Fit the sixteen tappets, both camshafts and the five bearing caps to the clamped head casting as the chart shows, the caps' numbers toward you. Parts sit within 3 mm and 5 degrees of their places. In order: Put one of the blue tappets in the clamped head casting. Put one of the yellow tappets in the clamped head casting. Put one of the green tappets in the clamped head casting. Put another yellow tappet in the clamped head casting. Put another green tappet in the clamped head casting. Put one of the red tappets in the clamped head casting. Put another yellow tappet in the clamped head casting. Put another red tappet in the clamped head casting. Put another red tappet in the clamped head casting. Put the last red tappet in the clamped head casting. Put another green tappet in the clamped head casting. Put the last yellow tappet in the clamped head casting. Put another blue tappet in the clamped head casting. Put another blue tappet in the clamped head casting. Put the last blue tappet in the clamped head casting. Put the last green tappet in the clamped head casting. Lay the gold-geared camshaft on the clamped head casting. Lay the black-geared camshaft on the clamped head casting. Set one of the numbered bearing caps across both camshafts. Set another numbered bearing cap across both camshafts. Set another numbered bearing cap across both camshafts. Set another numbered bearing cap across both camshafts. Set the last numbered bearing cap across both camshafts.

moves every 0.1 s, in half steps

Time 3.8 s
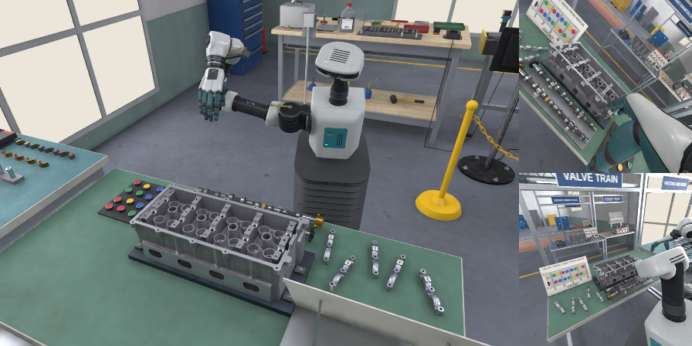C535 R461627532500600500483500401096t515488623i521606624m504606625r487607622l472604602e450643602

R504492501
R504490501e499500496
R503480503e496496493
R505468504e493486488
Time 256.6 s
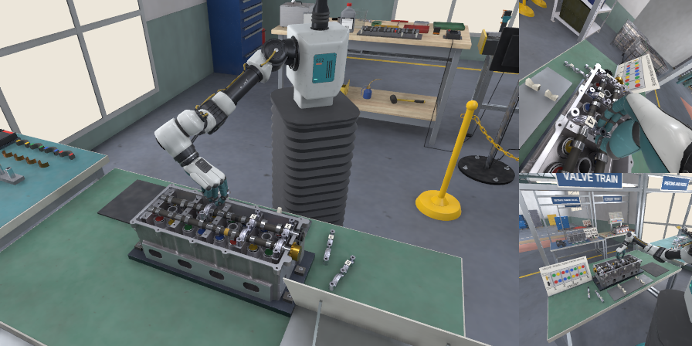C535 R461661452503600499589497455012t516531624i524558625m506557625r490540560l480538554e454634536

R399496527500490500500
R401500528500492500500
R409508526499494502500
R439520518
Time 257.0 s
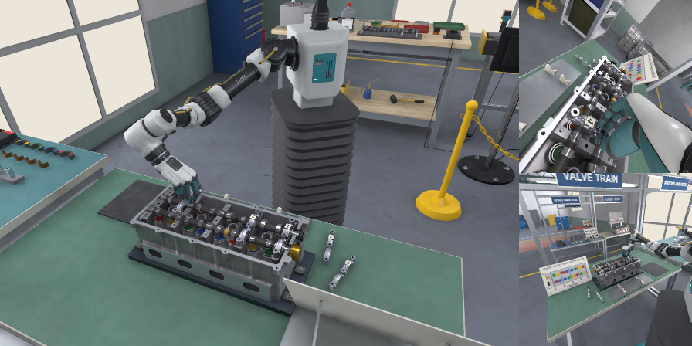C535 R441663457503600498592496460012t516531624i524558625m506557625r490540560l480538554e450627536

R470530512
R492522506
R501506504
R503496503
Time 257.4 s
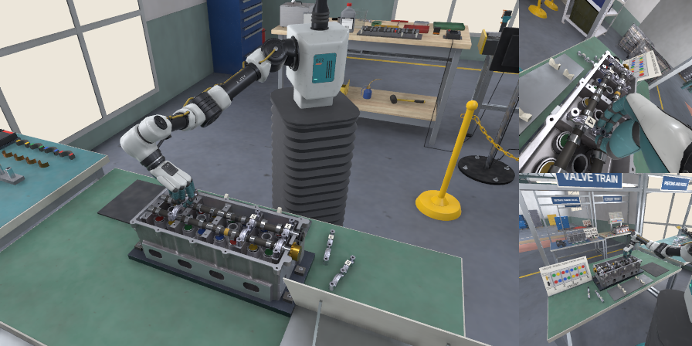C535 R439667458503600499592497460012t516531624i524558625m506557625r490540560l480538554e450627535

hold
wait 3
R505494505
hold
hold
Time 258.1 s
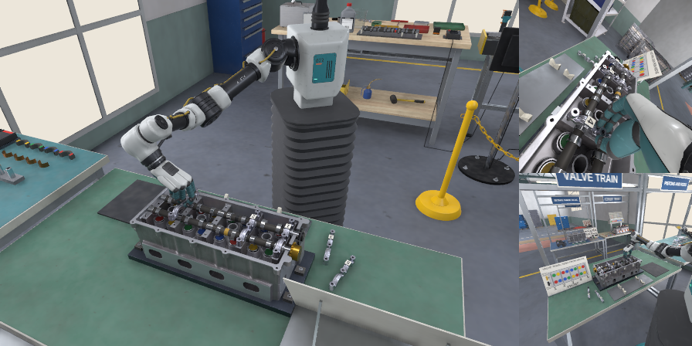C535 R439667458503600499592497460012t516531624i524558625m506557625r490540560l480538554e450627536

hold
R504498501500496500500
R506502500500492500500
R508506500
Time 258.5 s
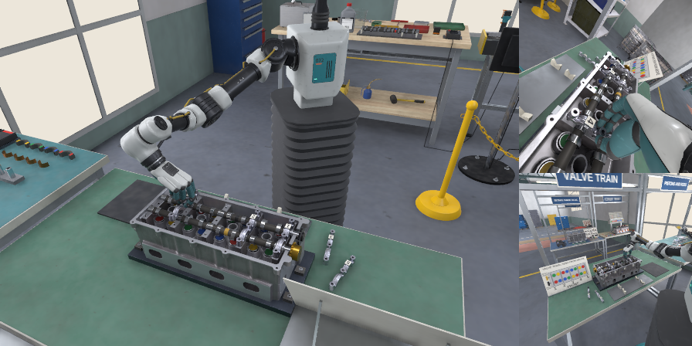C535 R439667457503600499593497463012t516531624i524558625m506557625r490540560l480538554e451627534

R505508504
R503508505
R501508504
R501510504
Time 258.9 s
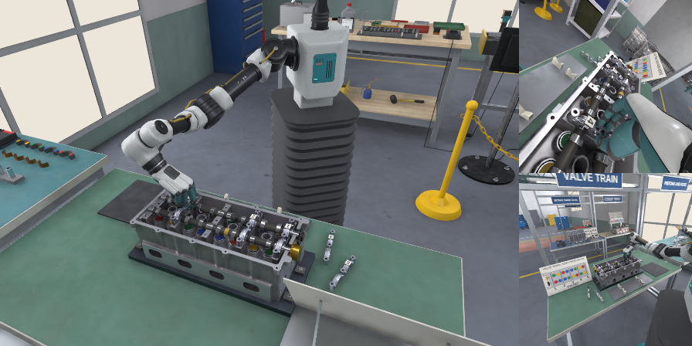C535 R439670457503600499593497464012t516531624i524558625m506557625r490540560l480538554e452628533

R503510503
hold
R503498503
hold
hold
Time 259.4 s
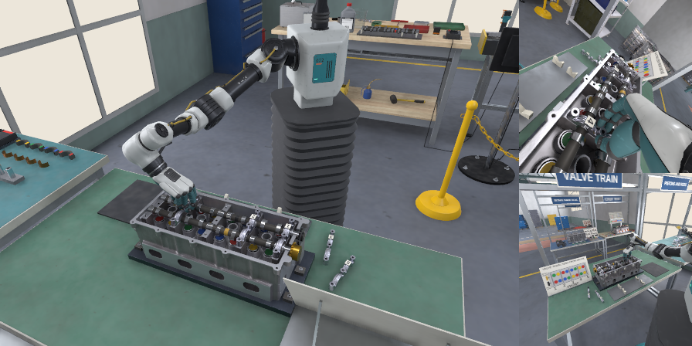C535 R439672457503600499593497464011t516531624i524558625m506557625r490540560l480538554e452628533

R503498505500498500500t500505499i500498499m500497499l500499500
Rt500499500i500499500m500499500l500500501
Rt500498500i500502500m500502500l500501500
Rt500496500i500504500m500504500l500501500
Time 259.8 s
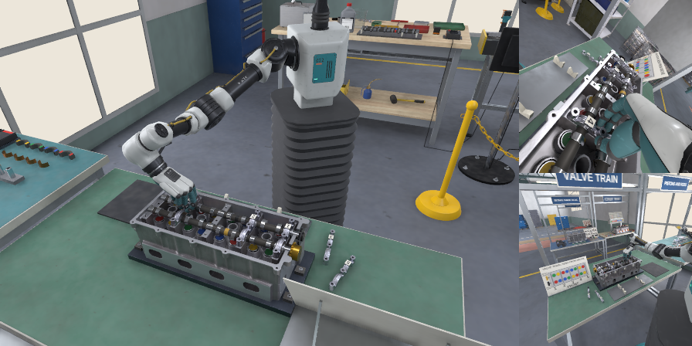C535 R440672457503600499593497464014t516529624i524559625m506558625r490540560l479538555e453628533

Rt500493500i500509500m500511500r500500501l500500501
R503490503t500495500i500508500r500500502
R505464504t500498500r500501503l501500502
R512440503t500501500r500501503
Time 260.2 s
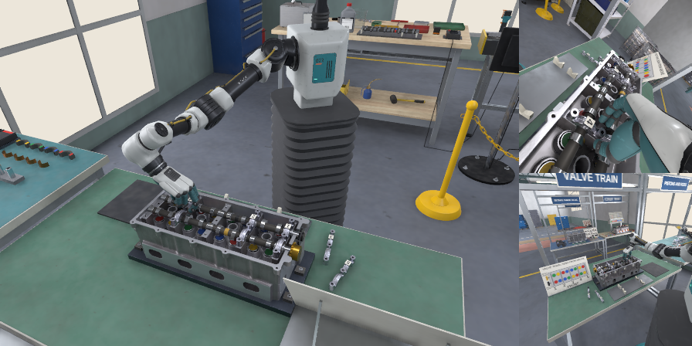C535 R440670457503600499593497464029t515524624i524568625m506568625r490540562l479538556e452628533

R547442503498500501500r500500502l500500502
R587458502r500500502l500500502
R612476503498500501500i500501501
R616486500496500501500m501500500r500500502
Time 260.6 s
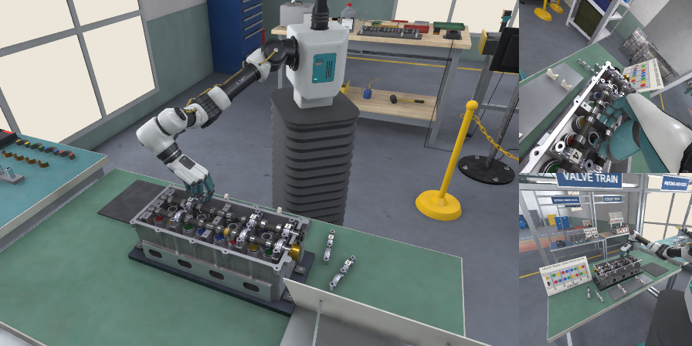C535 R454661457501600498593498464029t515525624i524569625m506569625r490541565l479538559e449630538

R615494499494498500500l500501501
R615496497494498500500
R615498497494498500500
R615498499494498500500
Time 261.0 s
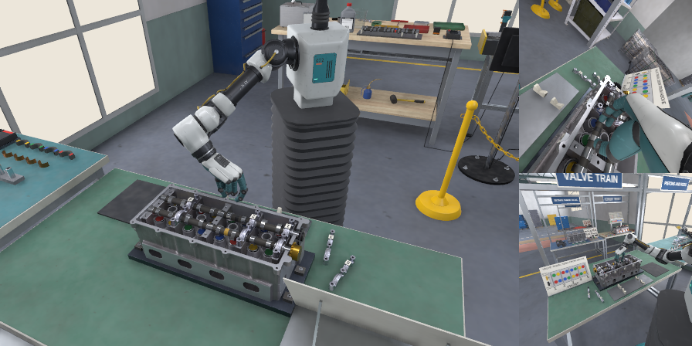C535 R478661456500600493594497466029t515525624i524569626m507569625r490541566l478539559e454638539

R615498499493498502500
R615498499493498502500
R615498497493498502500
R613502497493498502500
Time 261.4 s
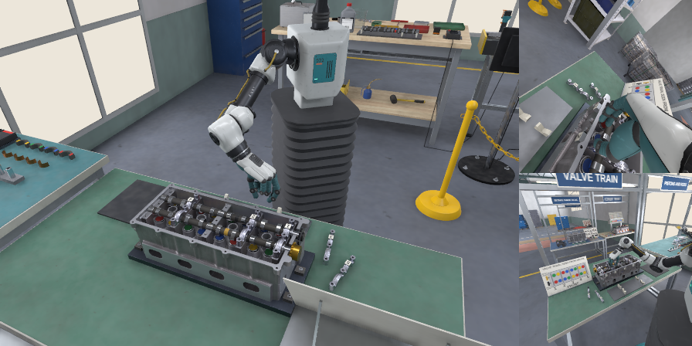C535 R501661455499599489594497467029t515525624i524569626m507569625r490541566l478539559e471650534

R615508497493500502500
R610516500493500502500
R610522500493498502500
R606532499493498502500
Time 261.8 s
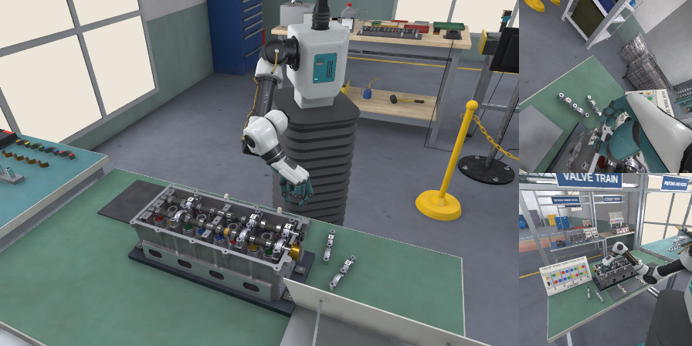C535 R525665453498599484595497468029t515525624i524569626m507569625r490541566l478539559e497660532

R600544499495498503500
R594558500493498502500
R581572500
R568586501494498500500
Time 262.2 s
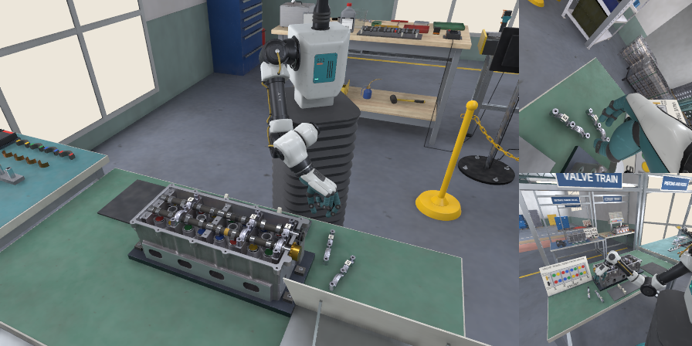C535 R544677452497598481595497469029t515525624i524569626m507569625r490541566l478539559e520665537

R548596501
R530598502496500501500
R514586502
R506564502
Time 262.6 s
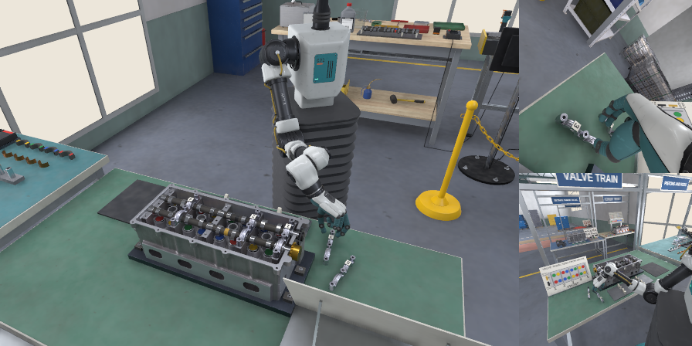C535 R551697452496598479595497470029t515525624i524569626m507569625r490541566l478539559e526668543

R502536501
hold
hold
hold
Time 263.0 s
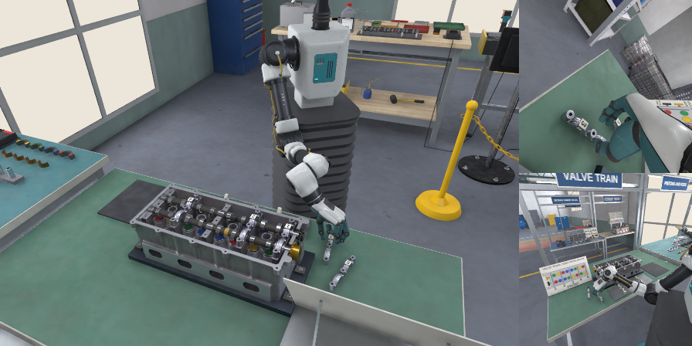C535 R551702452497598478595497470029t515525624i524569626m507569625r490541566l478539559e525668544

hold
hold
R500498500
hold
R499496502
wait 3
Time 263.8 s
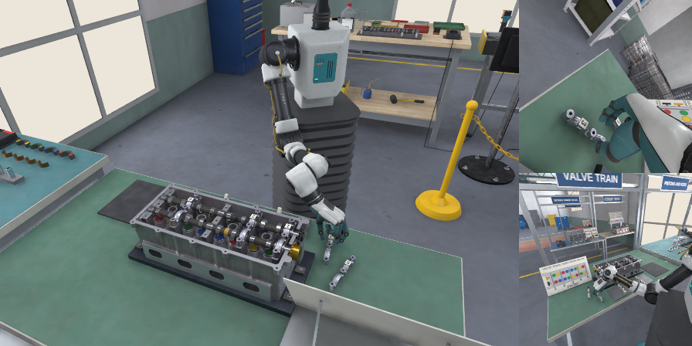C535 R551702452497598478595497470029t515525624i524569626m507569625r490541566l478539559e525668544

R502512501
R504526501500502500500
R504530501
R502524501
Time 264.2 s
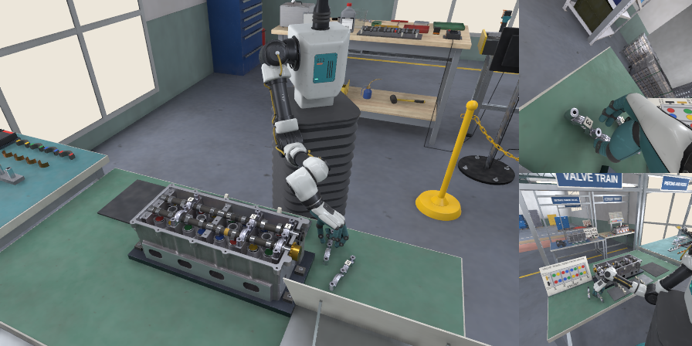C535 R551707452496598478595497469029t515525624i524569626m507569625r490541566l478539559e525669545

R501514502
hold
hold
hold
R501498502t500505500i500493500m500495500
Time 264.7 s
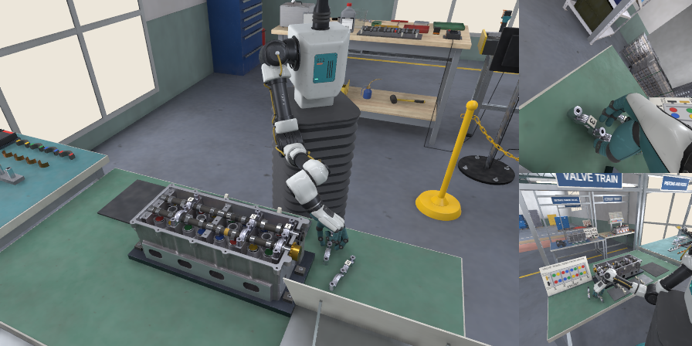C535 R551709452496598478595497469029t515525624i524569626m507569625r490541566l478539559e525669545

R501500502
Rt499505500i500493499m500495500
Rt499504500i500493499m500495500
Rt500504500i500494500m500495500
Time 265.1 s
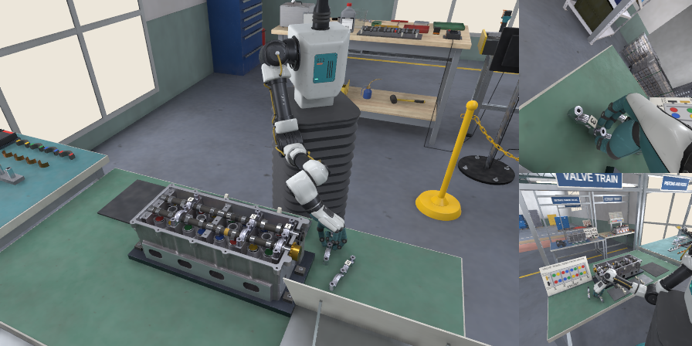C535 R551709452496598478595497469016t515530624i524560625m507563625r490541566l478539559e525669545

Rt500499500m500495500
Ri500501500m500495500
Rt500503499i499497499m500499499
R500498500t501509498i499496499m499499499r500500499l500500499
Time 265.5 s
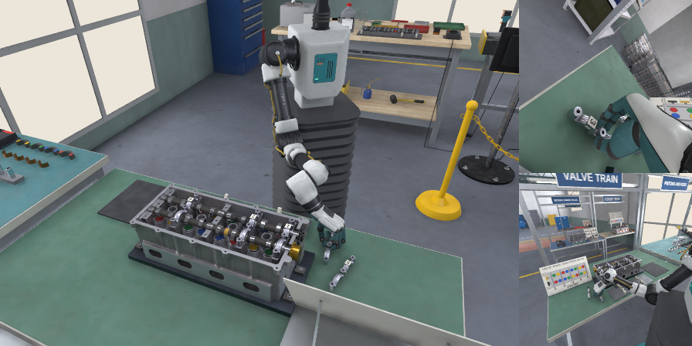C535 R551709452496598478595496469014t515529625i524559626m507558626r490541566l478539559e525669545

Rt501513497i499493498m499497498r500500497l501500497
Rt501514497i499493498m499495498
Rr500500497l501501497
Rt501512497m500495498r500500497
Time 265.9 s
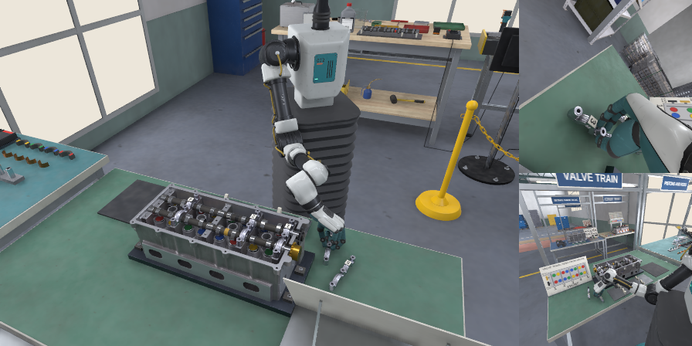C535 R551709452496598478595497469011t515532625i524558626m506559625r490540563l479540556e525669545

Ri498492497r500500497l500500498
Rr500500497l500500498
Ri499494498l501498499
hold
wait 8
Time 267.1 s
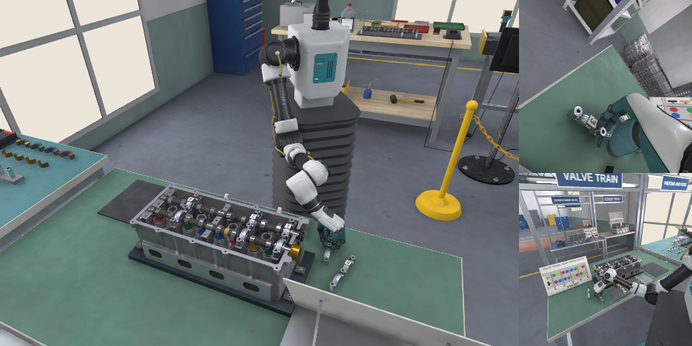C535 R551709452496598478595497469011t515532625i524558626m506559625r490540560l479538554e525669545

R501472502
R501444502
R499414502
R497396503
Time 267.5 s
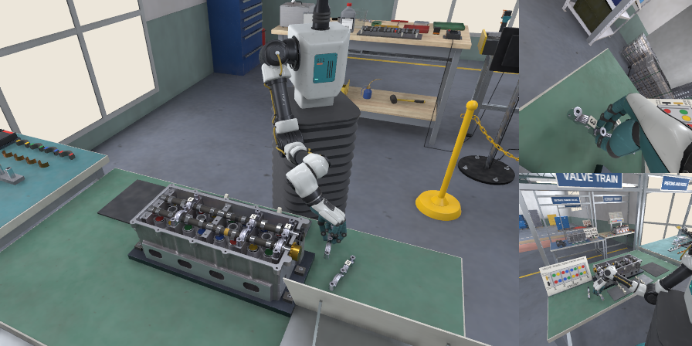C535 R551700452496598478595496469011t515532625i524558626m506559625r490540560l479538554e525668544

R491386502500502500500
R485386500
R473390499501502502500
R461392499501502502500
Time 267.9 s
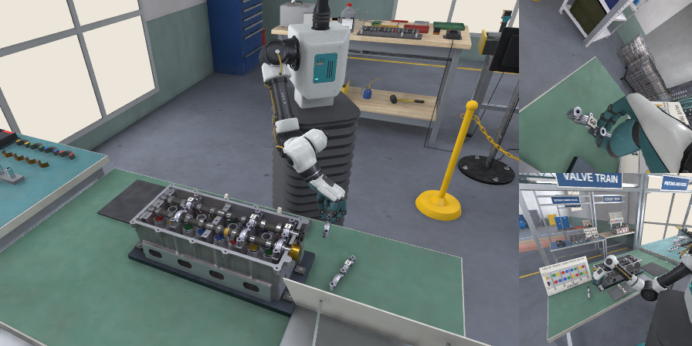C535 R548677452496597478595497468011t515532625i524558626m506559625r490540560l479538554e525664537

R442406500500504500500
R423424499
R405450496500502500500
R397474496502502501500
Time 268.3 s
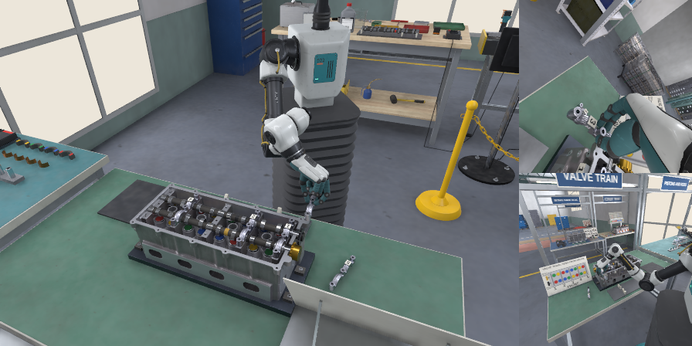C535 R532662451495597478594497466011t515532625i524558626m506559625r490540560l479538554e508661530

R393490495
R391496496500502500500
R391498496498504499500
R389496495500504500500
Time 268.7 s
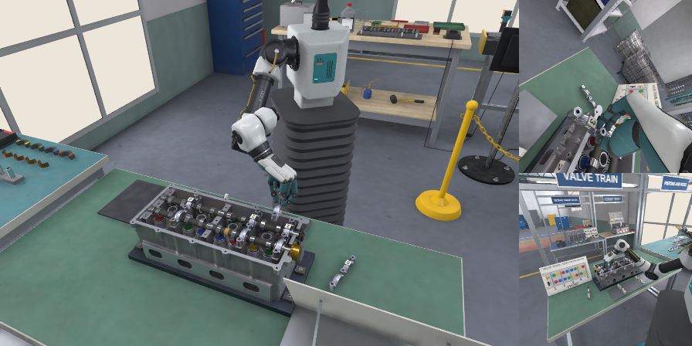C535 R509661450495597478593497464011t515532625i524558626m506559625r490540560l479538554e481656533

R389496495
R391496496500502500500
R391496496498504499500
R391496494
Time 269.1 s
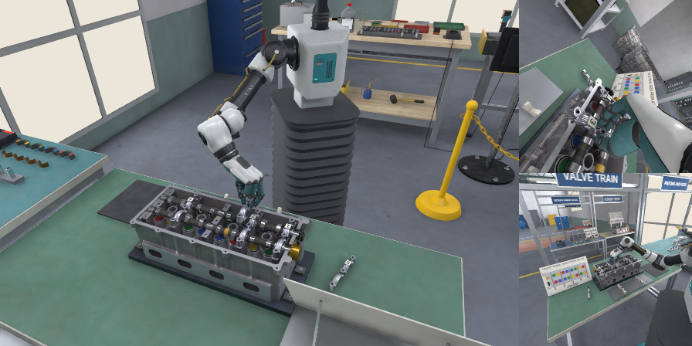C535 R485661448494598479592497462011t515532625i524558626m506559625r490540560l479538554e460645538

R393500495500502500500
R399506496
R432522497
R465532500
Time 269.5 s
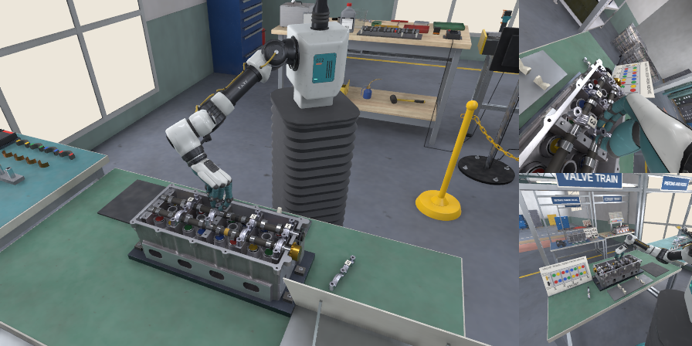C535 R465664447495598479592497461011t515532625i524558626m506559625r490540560l479538554e452637541

R489524501
hold
hold
hold
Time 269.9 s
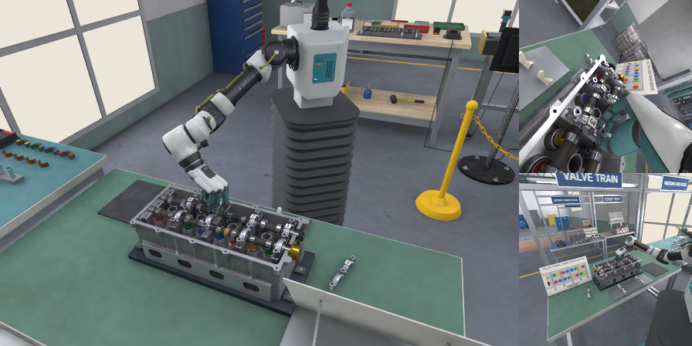C535 R464667447494598479592497461011t515532625i524558626m506559625r490540560l479538554e452637541

R501496504
hold
R502498501500504500500
R504500499502506501500
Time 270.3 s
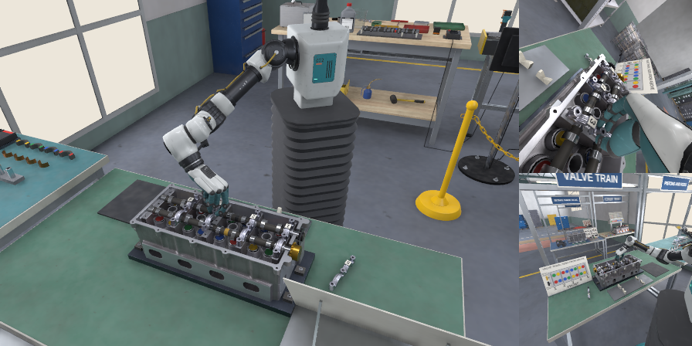C535 R463667447494598479591497459011t515532625i524558626m506559625r490540560l479538554e452637541

R504504499
R504506501500502500500
R501508502
R501508504
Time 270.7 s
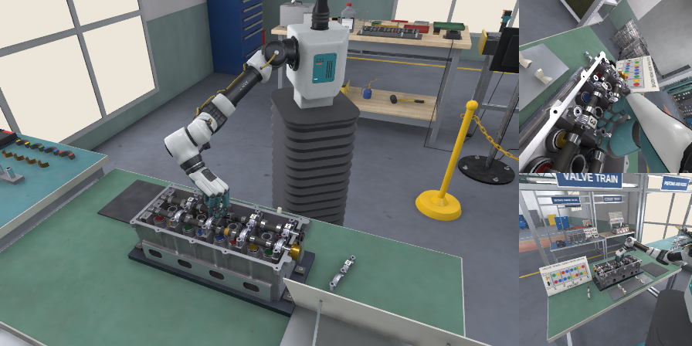C535 R464670447494598480591497458011t515532625i524558626m506559625r490540560l479538554e453639541

R501510502
R503510503
hold
R501498502
hold
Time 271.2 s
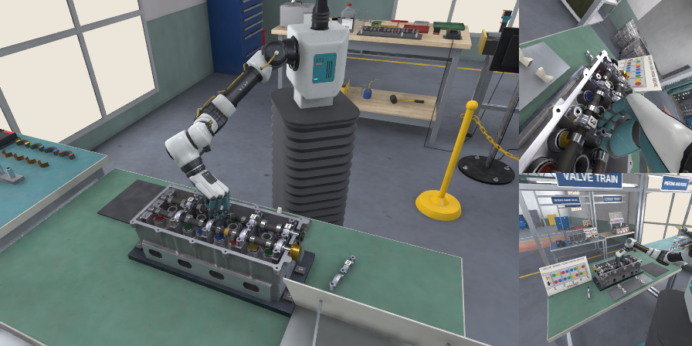C535 R464672447494598480591497458011t515532625i524558626m506559625r490540560l479538554e453639542

hold
Rt501506499i499497499m500497499
Rt500499500i500499500m500499500
Rt500498500i500502500m500502500
Rt500496500i500504500m500504500
Rt500492500i501513500m500510500r500500502l500500501
R503492503t500494500i500510500r500500503l500500502
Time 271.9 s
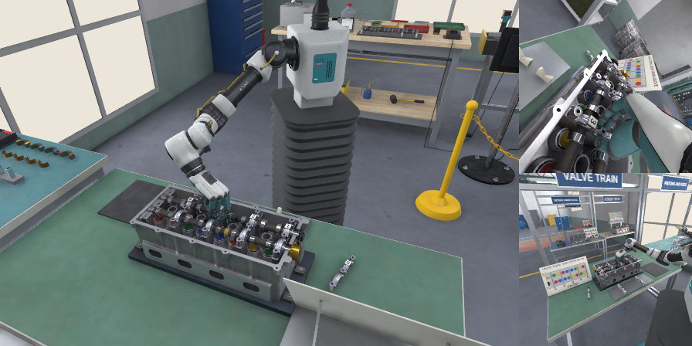C535 R464672447494598480591497458022t515527625i524564626m506564625r490540560l479538554e453639541

R503466503t500498500r500500504l500501504
R510442501i499500500m500501500r500501503
R544442492r500500502l500501503
R581460486500502500500r500500502l500500502
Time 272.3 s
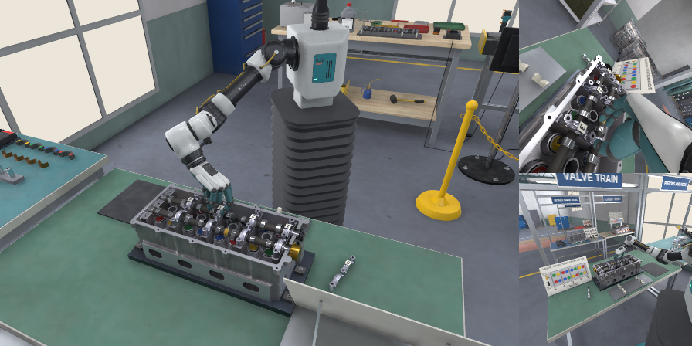C535 R467664446494598480591497458030t515524625i524569626m506569625r491541564l479539558e454638539

R605476480500504500500
R610486477500506500500
R610494477500508500500
R610496479500508500500
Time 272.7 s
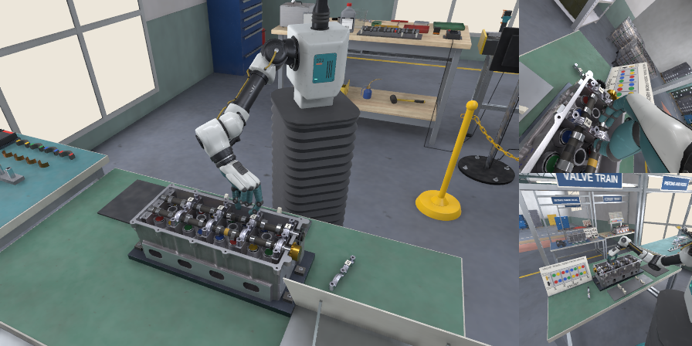C535 R489661441493598480589497454029t515525625i524569626m506569625r491540565l479539560e471647531

R607496481499508502500
R608496479498508501500
R610498479498508499500
R610500479500508500500
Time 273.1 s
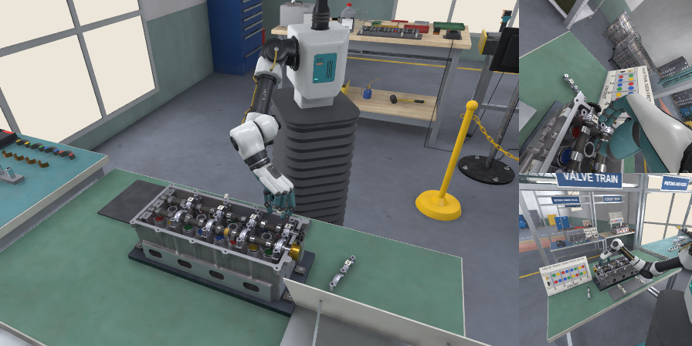C535 R511661436492598480586497449029t515525625i524569626m506569625r491540565l479539560e494653524

R608504479500508500500
R605512480498508501500
R605524480498508501500
R601534481500508500500
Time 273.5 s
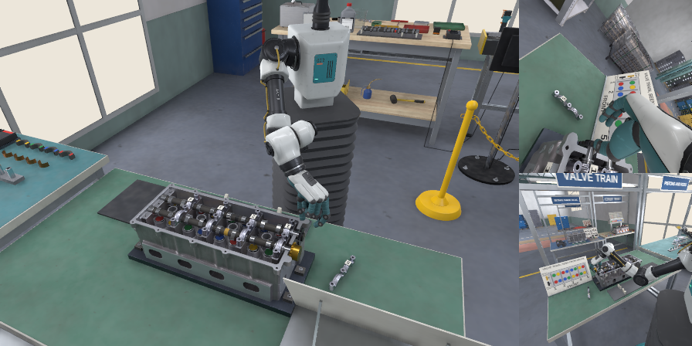C535 R533665431490598481583497444029t515525625i524569626m506569625r491540565l479539560e517652522

R592546483500508500500
R583560484498508499500
R570576487498508499500
R557588489498508499500
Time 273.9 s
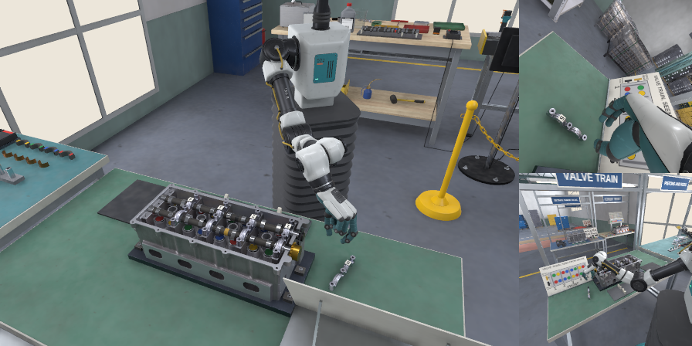C535 R551677427490598482580497440029t515525625i524569626m506569625r491540566l479539560e531651524

R539596494
R523598498498504501500
R510586501
R504566501
